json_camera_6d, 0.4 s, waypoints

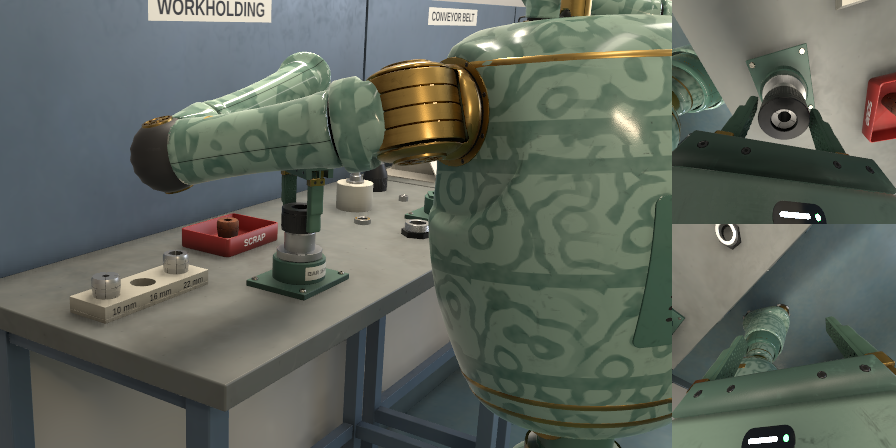R 350 -202 1426, -4 97 25, 86 -10 51, 110. L -54 -9 1260, -4 97 26, -51 -24 83, 70. Base. Camera 422, 4 -97 -26
{"right": {"position": [0.350, -0.202, 1.426], "rotation": [-0.513, -0.239, 0.824, 0.857, -0.098, 0.505], "gripper": 0.110}, "left": {"position": [-0.054, -0.009, 1.260], "rotation": [-0.862, 0.099, -0.497, -0.505, -0.240, 0.829], "gripper": 0.070}, "base": [0.000, 0.000, 0.000]}

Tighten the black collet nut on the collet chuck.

{"right": {"position": [0.350, -0.202, 1.426], "rotation": [-0.513, -0.239, 0.824, 0.857, -0.098, 0.505], "gripper": 0.110}, "left": {"position": [-0.054, -0.010, 1.261], "rotation": [-0.157, 0.243, -0.957, -0.987, -0.071, 0.144], "gripper": 0.070}, "base": [0.000, 0.000, 0.000]}
